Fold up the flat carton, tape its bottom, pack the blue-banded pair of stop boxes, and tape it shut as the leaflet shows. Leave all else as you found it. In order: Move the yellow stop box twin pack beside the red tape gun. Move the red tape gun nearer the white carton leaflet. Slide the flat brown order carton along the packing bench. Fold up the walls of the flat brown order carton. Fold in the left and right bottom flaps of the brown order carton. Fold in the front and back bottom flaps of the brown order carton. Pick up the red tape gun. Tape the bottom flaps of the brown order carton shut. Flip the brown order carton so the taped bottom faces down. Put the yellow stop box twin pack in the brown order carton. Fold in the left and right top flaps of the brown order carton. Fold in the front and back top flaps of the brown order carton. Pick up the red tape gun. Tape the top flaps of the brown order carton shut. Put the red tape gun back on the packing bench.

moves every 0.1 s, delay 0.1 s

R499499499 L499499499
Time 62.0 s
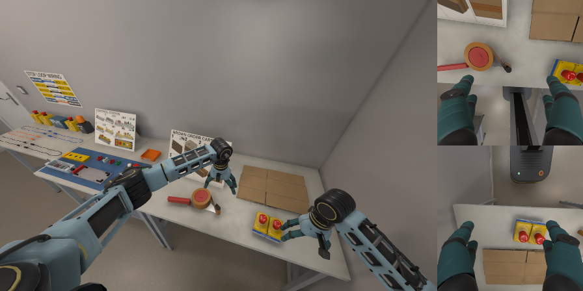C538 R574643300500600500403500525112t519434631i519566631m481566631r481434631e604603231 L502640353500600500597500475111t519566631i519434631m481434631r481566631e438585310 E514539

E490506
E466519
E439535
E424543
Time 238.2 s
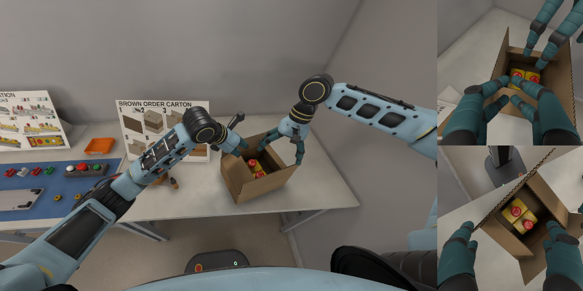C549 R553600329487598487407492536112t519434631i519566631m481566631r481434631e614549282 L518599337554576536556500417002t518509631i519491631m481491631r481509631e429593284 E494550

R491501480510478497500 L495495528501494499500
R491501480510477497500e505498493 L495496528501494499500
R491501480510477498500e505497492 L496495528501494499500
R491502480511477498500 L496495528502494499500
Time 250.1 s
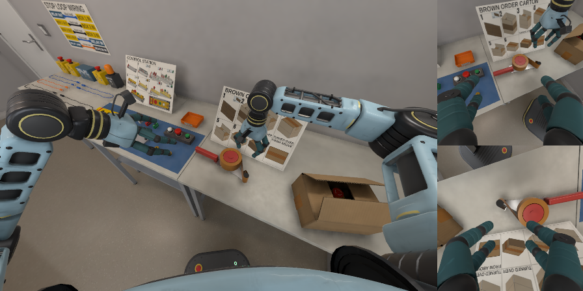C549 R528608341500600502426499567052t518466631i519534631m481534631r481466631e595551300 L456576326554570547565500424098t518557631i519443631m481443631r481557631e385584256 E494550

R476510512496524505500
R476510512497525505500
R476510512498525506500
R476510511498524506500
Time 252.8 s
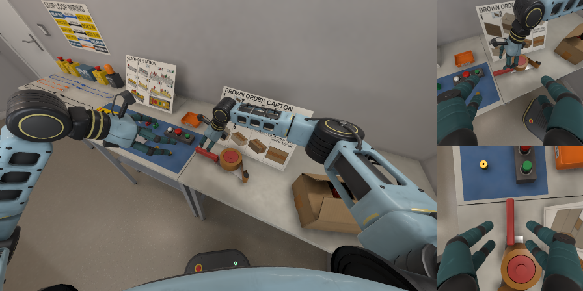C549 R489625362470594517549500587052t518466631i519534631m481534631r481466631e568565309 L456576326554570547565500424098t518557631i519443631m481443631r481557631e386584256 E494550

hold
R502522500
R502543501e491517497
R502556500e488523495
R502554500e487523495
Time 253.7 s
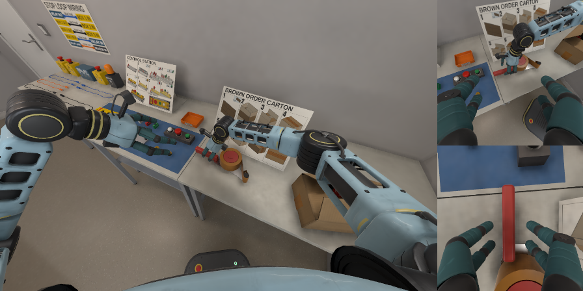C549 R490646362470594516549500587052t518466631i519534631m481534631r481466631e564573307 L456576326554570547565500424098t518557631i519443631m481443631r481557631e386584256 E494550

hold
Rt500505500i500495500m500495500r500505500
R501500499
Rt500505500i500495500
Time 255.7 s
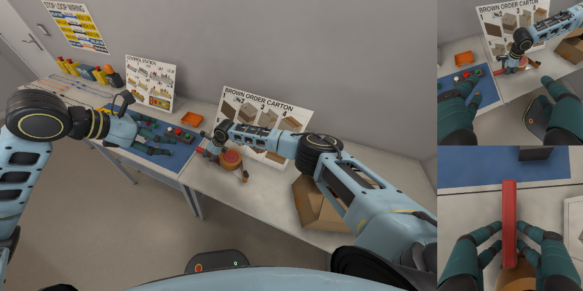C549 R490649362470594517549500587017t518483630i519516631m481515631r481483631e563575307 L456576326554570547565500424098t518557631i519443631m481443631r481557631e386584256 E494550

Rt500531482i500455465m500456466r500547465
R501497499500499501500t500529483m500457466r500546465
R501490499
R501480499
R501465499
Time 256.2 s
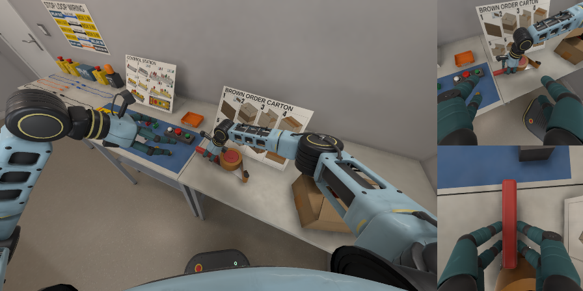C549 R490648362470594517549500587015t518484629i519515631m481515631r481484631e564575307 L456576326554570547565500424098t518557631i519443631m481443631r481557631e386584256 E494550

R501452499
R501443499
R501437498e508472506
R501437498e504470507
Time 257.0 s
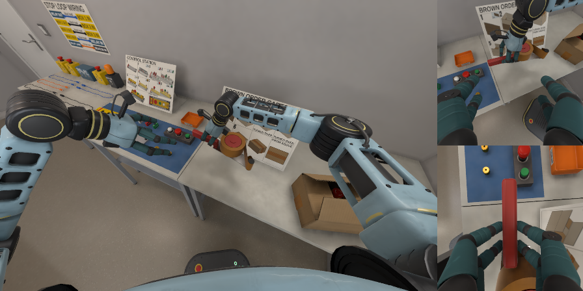C549 R490617362468593517548500588015t518484629i519515631m481515631r481484631e570561309 L456576326554570547565500424098t518557631i519443631m481443631r481557631e385584256 E494550

R501445498
R501459498
R501476498
Rt500528485
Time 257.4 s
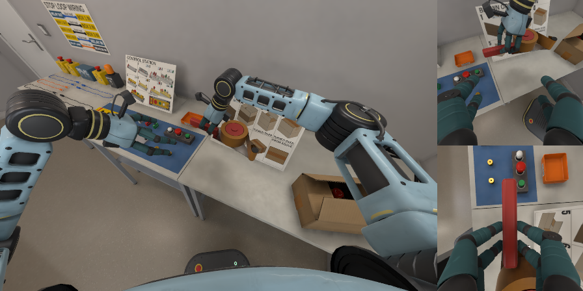C549 R490600362469593517548500588015t518484629i519515631m481515631r481484631e571553310 L456576326554570547565500424098t518557631i519443631m481443631r481557631e385584256 E494550

hold
hold
R501498498500500498500
hold
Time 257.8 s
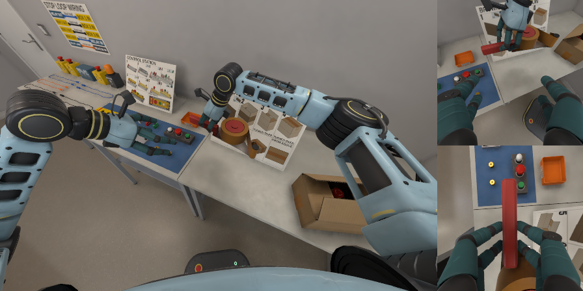C549 R490598362469593517548501588015t518484629i519515631m481515631r481484631e571553310 L456576326554570547565500424098t518557631i519443631m481443631r481557631e385584256 E494550

hold
B500500498
R502498499499500498500 B500499490
R502498499 B500498479
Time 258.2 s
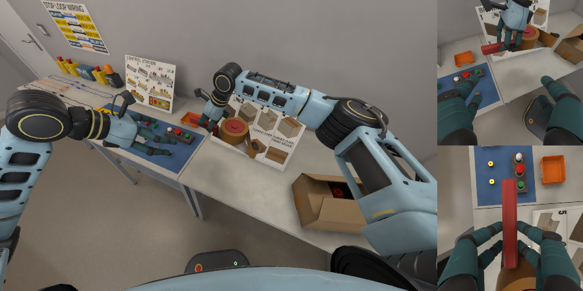C549 R490598362469594517548500588015t518484629i519515631m481515631r481484631e570553310 L456576326554570547565500424098t518557631i519443631m481443631r481557631e386584256 E494550

B500498468
B500497458
B500496448
B499496440
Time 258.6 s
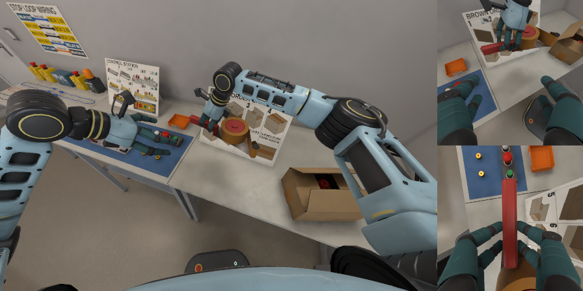C549 R490598362470594516548500588015t518484629i519515631m481515631r481484631e568553311 L457576326554570547565500424098t518557631i519443631m481443631r481557631e385584254 E494550

B499495433
B499495427
Rt500527486r500545464 B500494422
B500494419
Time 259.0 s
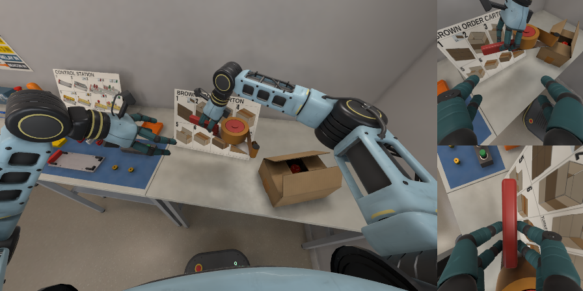C549 R490598362470594516548500588015t518484629i519515631m481515631r481484631e567553312 L456576326554570547565500424098t518557631i519443631m481443631r481557631e384584252 E494550

B499494418
B499495419
B499494421
B500494424
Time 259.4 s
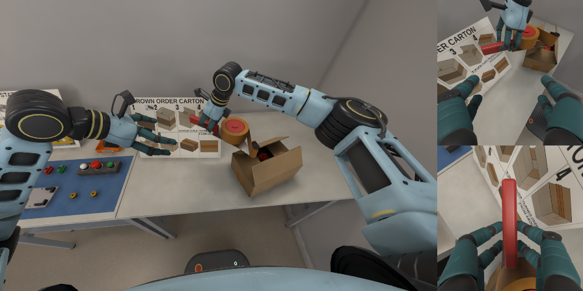C549 R490598362470594516548501588015t518484629i519515631m481515631r481484631e567553311 L456576326554570547565500424098t518557631i519443631m481443631r481557631e384584252 E494550

B500495429
B499496436
B499496444
B500497453
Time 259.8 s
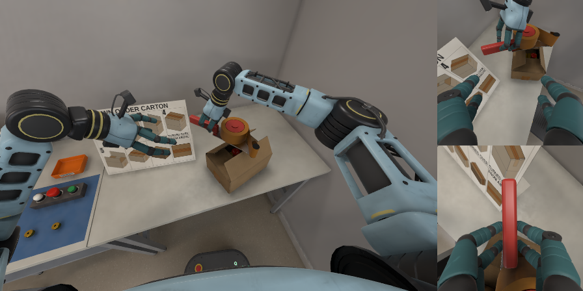C549 R490599362470594516548501588015t518484629i519515631m481515631r481484631e567553311 L456576326554570547565500424098t518557631i519443631m481443631r481557631e384584253 E494550

B500497463
B500498473
B500499484
hold
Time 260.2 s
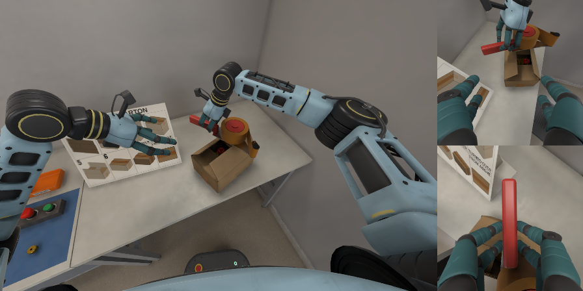C549 R490598362470594516548501588015t518484629i519515631m481515631r481484631e569553310 L456576326553570547565500424098t518557631i519443631m481443631r481557631e385584255 E494550

hold
hold
hold
hold
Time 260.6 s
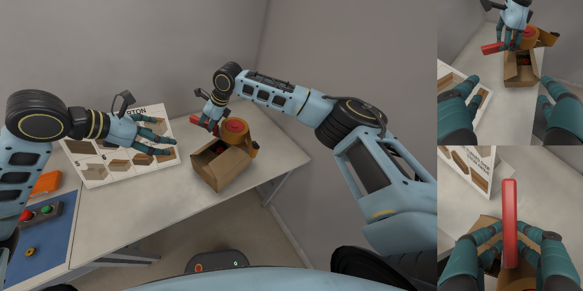C549 R490598362470594516548500588015t518484629i519515631m481515631r481484631e570553310 L456576326554570547565500424098t518557631i519443631m481443631r481557631e386584256 E494550

R501476498499504506500 L507503501
R500453497499508513500 L511506502
R500434497499512518500i500456464r500546463 L515509503
R501428497499513520500 L517509503
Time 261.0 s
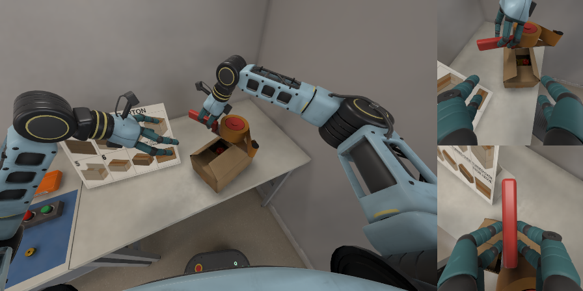C549 R490590362463591518552505585015t518484629i519515631m481515631r481484631e572552309 L458577327554570547565500424098t518557631i519443631m481443631r481557631e386584256 E494550

R502429498499513521500e520486494 L518510504
R505432500500513521500e521488493 L518510504
R514442504501513521500e527494490 L517510505
R524453509502512521500e531501488 L517510505500499500500
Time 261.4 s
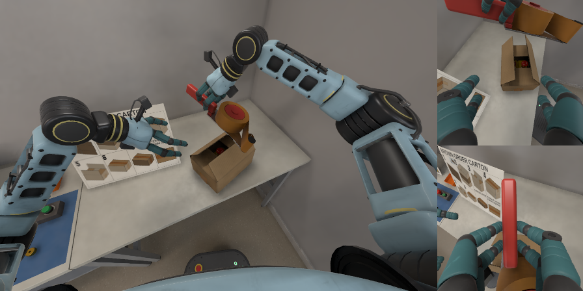C549 R490566363443578526562520576015t518484629i519515630m481515631r481484631e581548307 L464581329554570547565500424098t518557631i519443631m481443631r481557631e390587260 E494550

R537468516504512520500e537510484 L517510505
R548480522506512520500e543515479 L518510504
R557491527508513520500e544520474 L518511504
R562496530509513520500e543521471 L517510504
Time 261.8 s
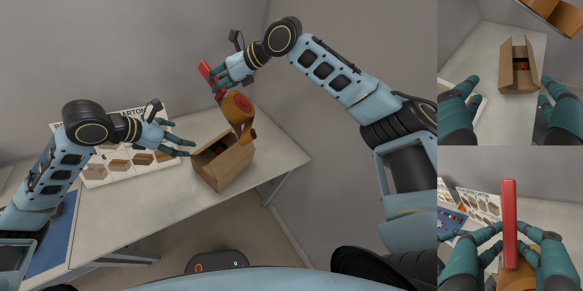C549 R501557368432564537566530569015t518484629i519515630m481515631r481484631e590549303 L469584330553571547566500425098t518557631i519443631m481443631r481557631e392588262 E494550

R565499531509513519500e539521469 L517510504
R565501531509512519500e533520470 L516510504
R565501531509513519500 L516510504
R565501531509513519500 L516510504
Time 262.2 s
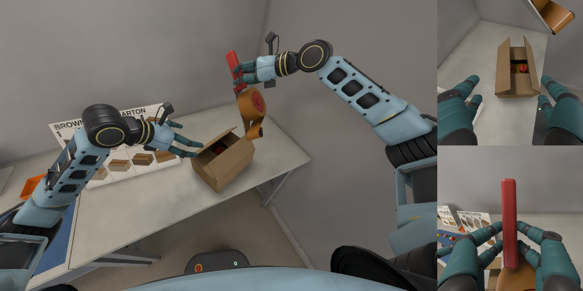C549 R523557380426540554567539563015t518484629i519515630m481515631r481484631e606558290 L475588332553571547566500425098t518557631i519443631m481443631r481557631e396591265 E494550

R565501532509513519500t500526487 L516510504
R564501532509513519500 L516510504
R564501532510513520500 L516511504
R562502531510513520500 L515511504500499500500
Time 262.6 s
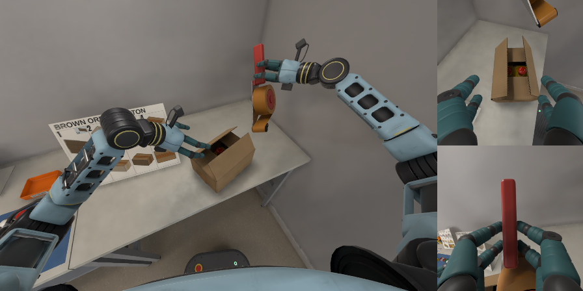C549 R541557390427520566566546559015t518484629i519515630m481515631r481484631e609563285 L479591334553571547566500425098t518557631i519443631m481443631r481557631e399592267 E494550

R558507529510514519500 L515511504
R551515526511514519500 L515510504
R538529519512513518500 L516510504
R526543513513513517500 L515510505
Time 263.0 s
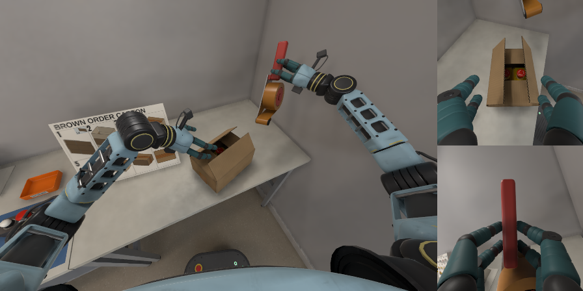C549 R560559400435497576563553556015t518484629i519515630m481515631r481484631e608573283 L484595336553571547567500425098t518557631i519443631m481443631r481557631e402594269 E494550

R514557507512513516500 L515510504
R508566504510512515500 L515510504
R506572503503509514500 L515510504
R505569504497506513500 L515509504
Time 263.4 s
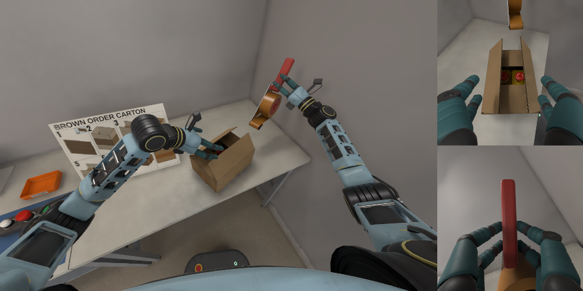C549 R566577403448476582561557555015t518484629i519515630m481515631r481485631e595593281 L490598338553571547567500425098t518557631i519443631m481443631r481557631e406596271 E494550

R502550503495502509500 L511506502
R499526502 L506503500
R497508500498500502500
hold
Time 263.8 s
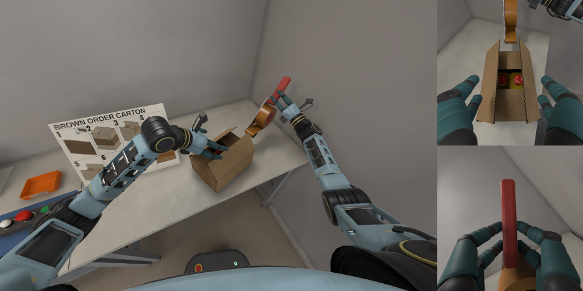C549 R568593404453475585557564551015t518484629i519515630m481516631r481485631e584600281 L493601339553571547567500425098t518557631i519443631m481443631r481557631e410597272 E494550

R497498498
R498498498500500501500
R499498498500500502500
hold
